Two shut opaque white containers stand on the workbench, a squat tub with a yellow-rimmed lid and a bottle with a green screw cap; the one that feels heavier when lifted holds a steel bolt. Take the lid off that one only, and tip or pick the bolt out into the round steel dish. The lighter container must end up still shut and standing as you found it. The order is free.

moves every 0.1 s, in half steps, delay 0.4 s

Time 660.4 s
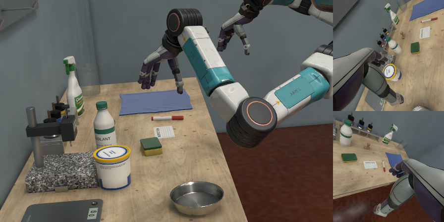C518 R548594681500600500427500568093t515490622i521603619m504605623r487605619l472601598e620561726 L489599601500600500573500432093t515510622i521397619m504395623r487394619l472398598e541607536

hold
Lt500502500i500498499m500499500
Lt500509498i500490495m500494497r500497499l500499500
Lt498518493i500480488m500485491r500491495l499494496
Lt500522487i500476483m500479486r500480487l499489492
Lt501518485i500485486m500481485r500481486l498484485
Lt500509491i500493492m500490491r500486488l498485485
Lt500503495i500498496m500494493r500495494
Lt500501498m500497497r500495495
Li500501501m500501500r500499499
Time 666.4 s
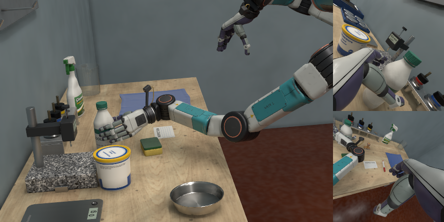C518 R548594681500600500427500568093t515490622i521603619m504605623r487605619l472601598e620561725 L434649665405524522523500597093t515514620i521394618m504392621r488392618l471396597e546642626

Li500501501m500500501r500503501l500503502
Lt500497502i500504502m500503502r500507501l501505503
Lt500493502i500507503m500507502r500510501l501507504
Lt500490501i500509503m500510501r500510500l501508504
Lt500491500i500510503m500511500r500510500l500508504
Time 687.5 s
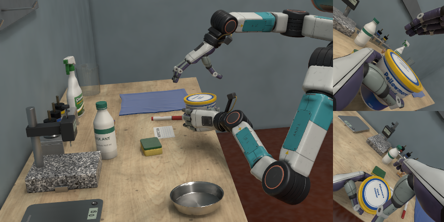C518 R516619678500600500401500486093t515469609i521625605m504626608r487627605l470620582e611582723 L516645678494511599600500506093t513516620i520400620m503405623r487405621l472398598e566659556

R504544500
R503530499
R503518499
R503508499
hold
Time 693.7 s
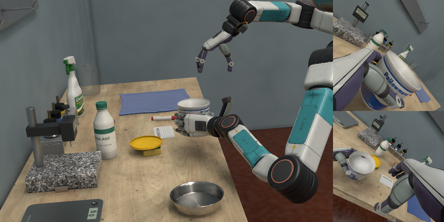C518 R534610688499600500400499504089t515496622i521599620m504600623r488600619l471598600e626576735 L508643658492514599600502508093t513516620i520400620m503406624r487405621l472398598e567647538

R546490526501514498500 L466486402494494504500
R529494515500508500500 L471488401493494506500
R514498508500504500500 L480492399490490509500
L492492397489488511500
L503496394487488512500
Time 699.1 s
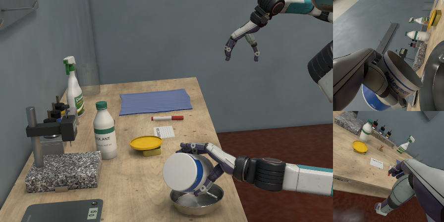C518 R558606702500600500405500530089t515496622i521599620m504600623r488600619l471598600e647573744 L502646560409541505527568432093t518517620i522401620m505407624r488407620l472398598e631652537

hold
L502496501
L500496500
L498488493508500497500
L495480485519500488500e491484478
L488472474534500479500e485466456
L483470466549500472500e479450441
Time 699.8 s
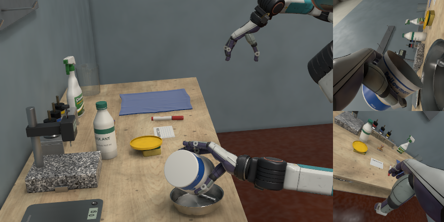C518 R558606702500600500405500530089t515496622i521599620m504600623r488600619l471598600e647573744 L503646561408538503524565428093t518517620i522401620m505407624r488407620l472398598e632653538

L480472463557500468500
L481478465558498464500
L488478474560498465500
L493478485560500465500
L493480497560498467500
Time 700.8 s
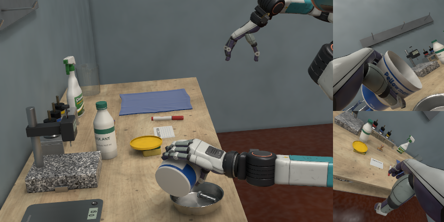C518 R558606702500600500405500530089t515496622i521599620m504600623r488600619l471598600e647573744 L497638552433557546562578493093t516517620i522401620m504407624r488407620l472398598e623631518

L434510578537470497500t498474504r500505501e420576549
L434508580538468495500e414578564
L432506577538468495500e411580582
L432506579538470495500e412582604
L432504579538470495500e414576621
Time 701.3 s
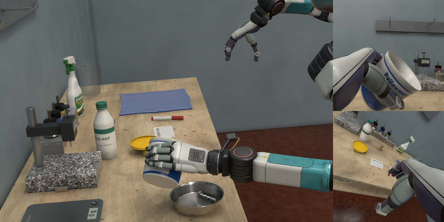C518 R558606702500600500405500530089t515496622i521599620m504600623r488600619l471598600e647573744 L484640566430542557568562538093t513518619i522401621m504407624r488406620l472398598e610639520

L431506581538470495500t501474504i498529503r500504501e417566640
L434512580536472494500e428552652
L436520579536474496500e439536657
L441532572533474497500e449520647
L450542565529478496500e460506630
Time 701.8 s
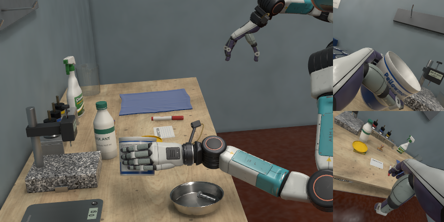C518 R558606702500600500405500530089t515496622i521599620m504600623r488600619l471598600e647573744 L464643586416526547554537576093t512518619i522401621m504406624r487406620l472398598e587661545

L464548551520484497500e476500593
L479546533513490499500t503475504r500503500e487498557
L492540516
L498528506
L501516503r500505501
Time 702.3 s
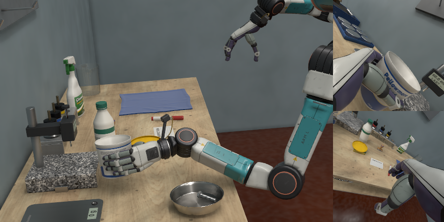C518 R558606702500600500405500531089t515496622i521599620m504600623r488600619l471598600e647573744 L446652605407517532533506594093t512518619i521401620m503406624r487406620l472398598e571669584

L499508502
hold
Lr500503500
hold
hold
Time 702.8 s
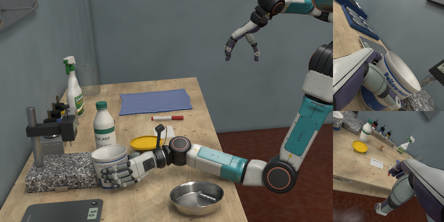C518 R558606702500600500405500530089t515496622i521599620m504600623r488600619l471598600e647573744 L443662609405515528529501596093t512518619i521401620m503406624r487406620l472398598e570669591

L497502501t502486504i500515503m501511500r500502500
L497502501501500498500t500501500i500501500m500501500r500500501
Li500499500m500499500r500499500l500499500
L497500501t500500499l500499499
Lt500500499i500501500m500500501r500499500l500498499
Lt501500499i500501500m500499500
Lt501504498i500497499m500495500r500497501l500496497
Lt503506496i500490495m500487497r500488497l500493495
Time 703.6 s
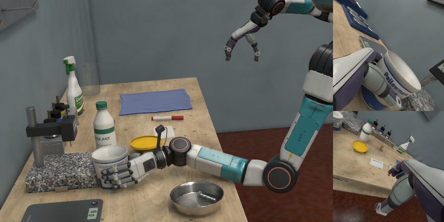C518 R558606702500600500405500530089t515496622i521599620m504600623r488600619l471598600e647573744 L443662609405515528529500596093t513520619i521398619m503404624r487404620l472397598e570669592

Lt503508494i501490493m501484493r501486495l499490491
Lt500509490i501487490m501485491r501486493l498489490
Lt501512487i500489491m501487491r501488493l498490489
Lt505513486i500489491m500488491r500488492l498491489
Lt511510489i500492494m500490492r500487490
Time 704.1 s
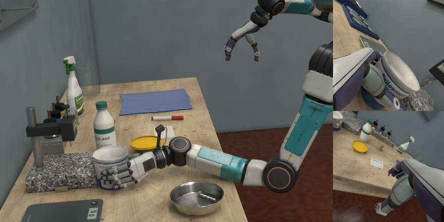C518 R558606702500600500405500530089t515496622i521599620m504600623r488600619l471598600e647573744 L443662609405515528529500596093t514522616i521391617m503395623r487396619l472391593e570669592

Lt513506492m500493494r500490492l499497496
Lt513503494m500496497l500500499
L498500499500500500500t514504494l500501501
Ll501502502
Lt511504493l501502503
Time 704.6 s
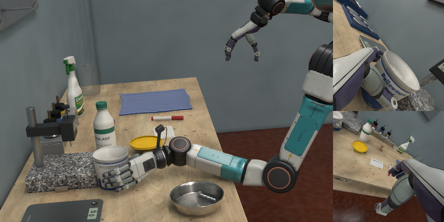C518 R558606702500600500405500530089t515496622i521599620m504600623r488600619l471598600e647573744 L443663609405516528529500596093t508535605i521375604m504375608r488375606l468377578e570669592

Ll501502503
Lt507504493
Ll500499500
hold
Lt505504493
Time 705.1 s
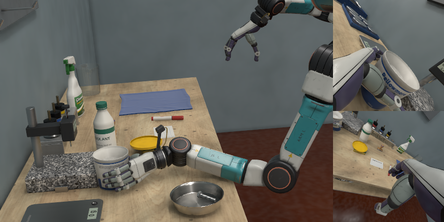C518 R558606702500600500405500530089t515496622i521599620m504600623r488600619l471598600e647573744 L443663609405515529529500596093t517536606i521374603m504372607r488372603l469379580e570670592

hold
L499500497t504504493
L501500496t504504493
L510498495t503504493
L520496493
L534494489t502504493
L551486485t499502498
L565478480t498501499e552516470
L575468477t499500500e553512451
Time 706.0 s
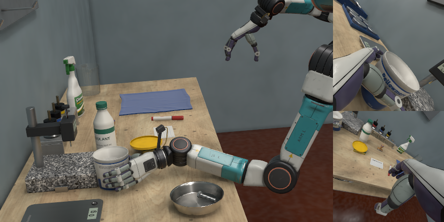C518 R558606702500600500405500530089t515496622i521599620m504600623r488600619l471598600e647573744 L444662609405515528529500596093t518537605i521374603m504372607r488372603l469379580e571670591

L575458481496504500500t499499501e547508443
L565448492489512500500t499498502e539502442
L548438509481522499500t500497502i500503503m500503503r500503503l501503504e516492435
L528428528470534499500t500495503m500504503e484478419
L510428542462542499500t500495503r500503503e455462404
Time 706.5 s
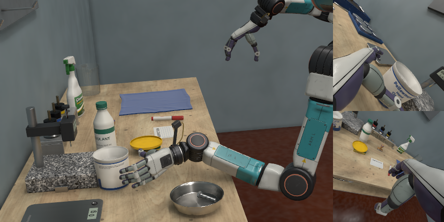C518 R558606702500600500405500530089t515496622i521599620m504600623r488600619l471598600e647573744 L459657604405516528529500596093t515537605i521374603m504372607r488372603l469379580e583673584

L500434551458546499500t500497502i500502501e434444398
L498448557456550498500t500493505i500505503m500503502e427428398
L497466559454552498500t500499501i500501501m500499500e425414403
L495478560454552498500i500499499m500499500e424400414
L495488560456550498500t500502498e421388425
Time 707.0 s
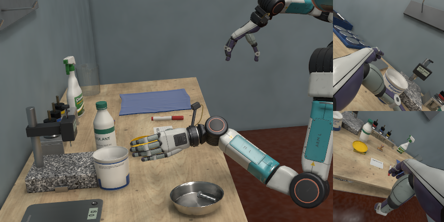C518 R558606702500600500405500530089t515496622i521599620m504600623r488600619l471598600e647573744 L470641609415525546551519584093t515532609i521377606m504375609r488375606l470381584e583669564

L495494560456550498500e416372439
L494494562454552498500
L495492560458548499500
L495494554462542499500
L494496545465538497500e443400515
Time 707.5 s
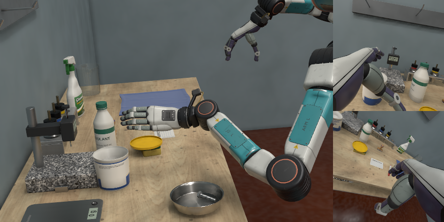C518 R558606702500600500405500530089t515496622i521599620m504600623r488600619l471598600e647573744 L470633626442550564581545538093t515529610i521378606m504376610r488375607l470382584e563645540

L492494540467536498500e458446527
L491492541468534499500e466492539
L491492546468536499500e468520550
L494502555464542499500e461528571
L497512565458548499500
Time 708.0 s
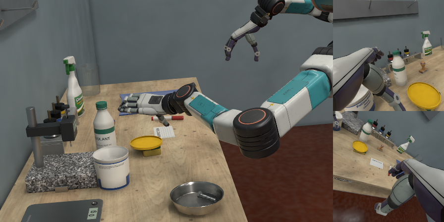C518 R558606702500600500405500531089t515496622i521599620m504600623r488600619l471598600e647573744 L470633642470576558587547483093t515530610i521378606m504375610r488375607l470382584e543612536

L497526570456550498500
L500540568458550499500
L500550562460546500500
L500550556463540501500
L500540540474530501500
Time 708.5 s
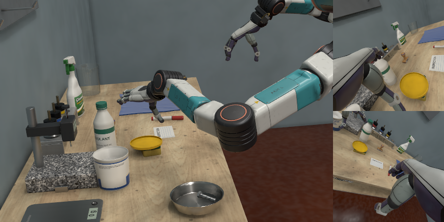C518 R558606702500600500405500531089t515496622i521599620m504600623r488600619l471598600e647573744 L469635655490593536572531439093t515530610i521378606m504375610r488375607l470382584e532615553

L501526526483520500500
hold
hold
L501498498
L500500500499500502500
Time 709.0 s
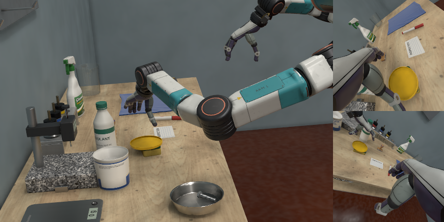C518 R558606702500600500405500530089t515496622i521599620m504600623r488600619l471598600e647573744 L469648669500600504541503409093t515530610i521378606m504375610r488375607l470382584e524618581

hold
hold
L500508500
L500522500
L498540499
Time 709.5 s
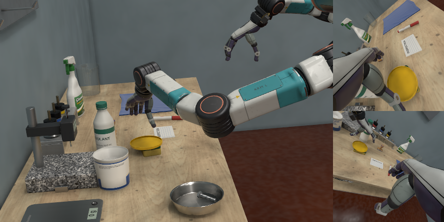C518 R558606702500600500405500530089t515496622i521599620m504600623r488600619l471598600e647573744 L469649671500600500538500407093t515530610i521378606m504375610r488375607l470382584e524618584

L498554499
L497556501
L497554501
L498546499
L500538500
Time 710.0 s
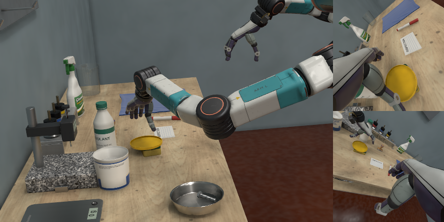C518 R558606702500600500405500530089t515496622i521599620m504600623r488600619l471598600e647573744 L469654671500600500538500407093t515530610i521378606m504375610r488375607l470382584e524620584

L500526500
L501516498
L501508498
hold
hold
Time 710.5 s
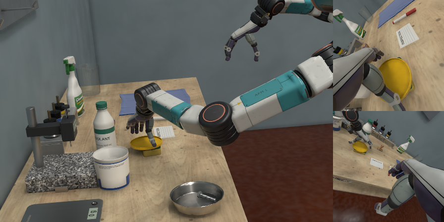C518 R558606702500600500405500530089t515496622i521599620m504600623r488600619l471598600e647573744 L468668671500600500538500407093t515530610i521378606m504375610r488375607l470382584e526625585

hold
Lt500498504i500502502m500504503r500505504l501503504
Lt500493506i500505505m500507506r500508506l501506506
Lt500490506i500508507m500510507r500511507l501509508
Lt500489505i500510507m500511507r500511507l501510508
Lt500493504i500511507m500511507r500511507l501510508
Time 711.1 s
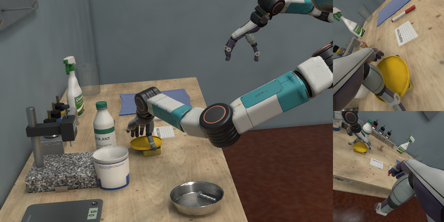C518 R558606702500600500405500530089t515496622i521599620m504600623r488600619l471598600e647573744 L468670671500600500538500407093t515530610i521378606m504376610r488375607l470382584e527626585

Lt501503501i500501500m500508504r500511505l500509506
Lt500501498i500503500m500499498r500502501l500501501
Lt499498499i500503500r500498499
Lt500496501i500506503m500501500r500499500l500498499
Lt500493503i500506503r500502501l500502501
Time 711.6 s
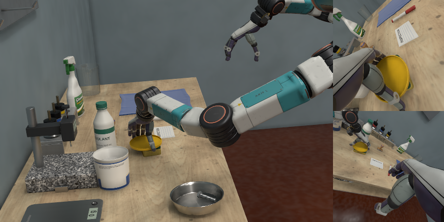C518 R558606702500600500405500530089t515496622i521599620m504600623r488600619l471598600e647573744 L468670671500600500538500407093t515522617i521388615m504389621r488391618l472396597e527626585

Lt500492503i500506503m500504502r500504501l500503502
L500496500t499490503i500508504m500505502r500504501l500504502
L500492500t499489503i499510505m500506503r500503501l500503502
L503486499t499488503i499512505m500507503r500501500
L504476495t498488503m500507502
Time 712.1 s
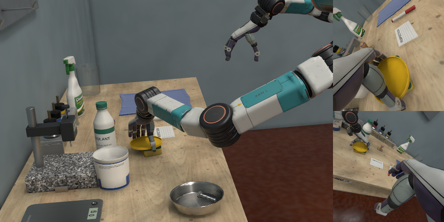C518 R558606702500600500405500530089t515496622i521599620m504600623r488600619l471598600e647573744 L468670671500600500538500407093t516519618i521391615m504391620r487392619l472397598e527626585

L504466489t498487503i499513504r501502501
L506458485
L506462485
L504472489t498487502m501508501r501505502
L505484493
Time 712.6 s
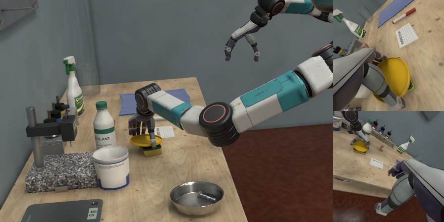C518 R558606702500600500405500530089t515496622i521599620m504600623r488600619l471598600e647573744 L468666670500600500538500407093t516517619i522390617m503391622r487393618l472401600e526625584

L503492497
Lt496487502r501506502
hold
hold
L509500488
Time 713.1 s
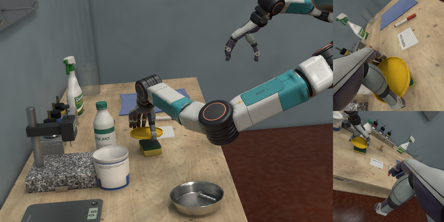C518 R558606702500600500405500530089t515496622i521599620m504600623r488600619l471598600e647573744 L469659667500600500538500407093t516517619i522390616m504391621r487393619l472401600e526622581

L521500472
L537502448t495488502m501509502r501507502
L549502431e518484406
L558504419e525472394
L563506417r501505502e529460394
L561508418
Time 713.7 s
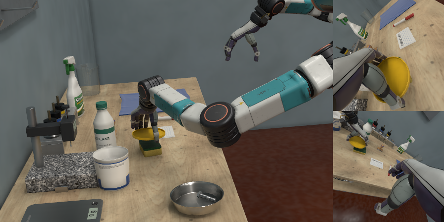C518 R558606702500600500405500530089t515496622i521599620m504600623r488600619l471598600e647573744 L473659663500600500538500407093t516517619i522390616m504391621r487393619l472401600e526622576

L556514425
L544528440t496489502r502508503
L531542456
L521546472
L513546482
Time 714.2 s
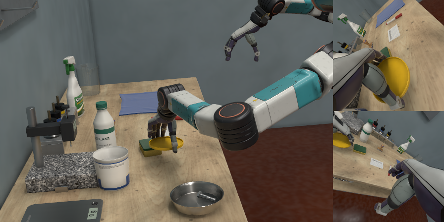C518 R558606702500600500405500530089t515496622i521599620m504600623r488600619l471598600e647573744 L488661642499600500538500407093t515517619i522391616m504391621r487393619l472401600e533614549

L508536490
L504526495
L501518498
L500510500
hold
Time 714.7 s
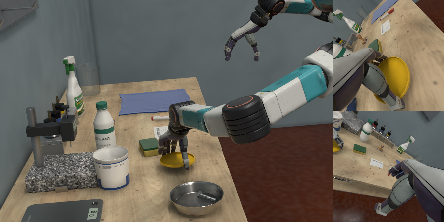C518 R558606702500600500405500530089t515496622i521599620m504600623r488600619l471598600e647573744 L495672633500600500538500407093t515518619i522391617m504392622r488393619l472401600e538606539

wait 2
Lt498494502i499506502m500504501r501504501
Lt500499500i500499500m500499500r500499500
Lt500500499
Lt499500499i500500499m500499499r500499500l500499499
Lt499501499i500499499r500499500
Li500497498m500499499r500498499l500498499
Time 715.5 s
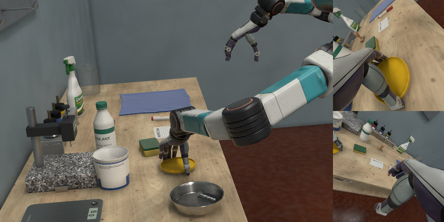C518 R558606702500600500405500530089t515496622i521599620m504600623r488600619l471598600e647573744 L495676632500600500538500407093t515518619i522391617m504392622r488393619l472401600e539607539

Lt503505497i500494495m500495496r501498499l500496498
Lt500507496i500492494m500492494r501491494l501493495
Lt498507496i499493494m500491493r500489493l499486489
Lt498507494i499494494m500490493r500488491
Lt500505495
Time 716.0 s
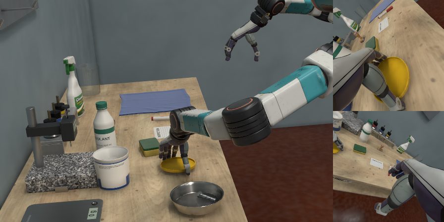C518 R558606702500600500405500530089t515496622i521599620m504600623r488600619l471598600e647573744 L495676633500600500538500407093t515520618i522387615m504390621r487391618l472399599e539607539

Lr500496496l499495495
Lt500499499m500499499r500499498
hold
hold
hold
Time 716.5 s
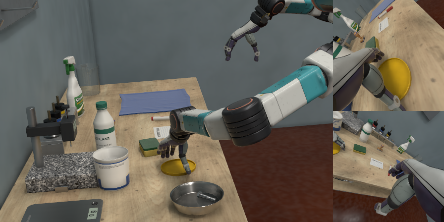C518 R558606702500600500405500530089t515496622i521599620m504600623r488600619l471598600e647573744 L495676633500600500538500407093t515531611i521377606m504376611r488377609l471385588e539607539

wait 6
L500496500
L500492500
L501482498
L501468498
L501450496
L502434494
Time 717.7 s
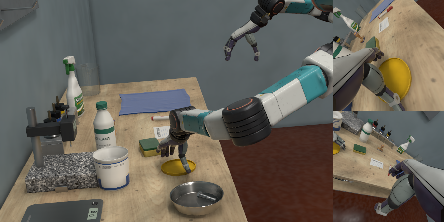C518 R558606702500600500405500530089t515496622i521599620m504600623r488600619l471598600e647573744 L495675633500600500538500407093t515529610i521377606m504375610r488376607l470382584e539607539

L505420493
L505410491
L504404489
L504400489
L504406489
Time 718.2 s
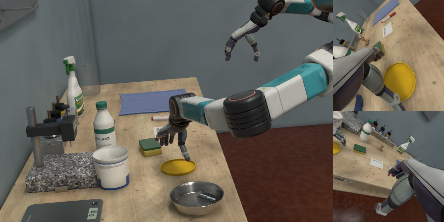C518 R558606702500600500405500530089t515496622i521599620m504600623r488600619l471598600e647573744 L495663632500600500538500407093t515529610i521377606m504375610r488376607l470382584e539602537

L506416489
L504432491
L502452494
L501474496
hold
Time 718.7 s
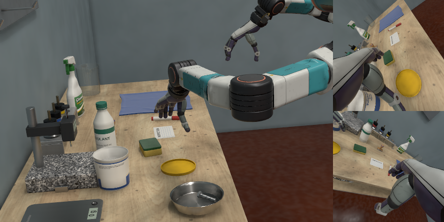C518 R558606702500600500405500530089t515496622i521599620m504600623r488600619l471598600e647573744 L497637629499600500538500407093t515529610i521377606m504375610r488376607l470382584e541591533

L500498500
hold
hold
hold
hold
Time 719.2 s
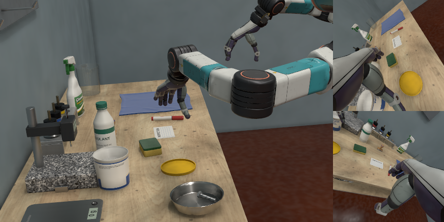C518 R558606702500600500405500530089t515496622i521599620m504600623r488600619l471598600e647573744 L497628628500600500538500407093t515529610i521377606m504375610r488376607l470382584e542588533

L501500498
hold
hold
hold
hold
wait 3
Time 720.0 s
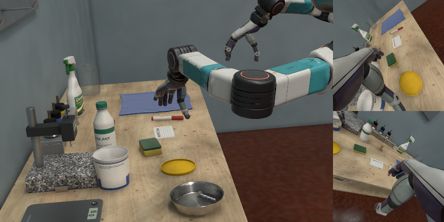C518 R558606702500600500405500530089t515496622i521599620m504600623r488600619l471598600e647573744 L497628628500600500538500407093t515529610i521377606m504375610r488376607l470382584e542588533

hold
hold
hold
hold
hold
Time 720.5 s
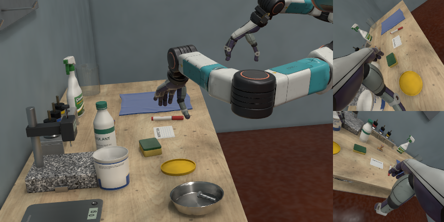C518 R558606702500600500405500530089t515496622i521599620m504600623r488600619l471598600e647573744 L497628628500600500538500407093t515529610i521377606m504375610r488376607l470382584e542588533

done
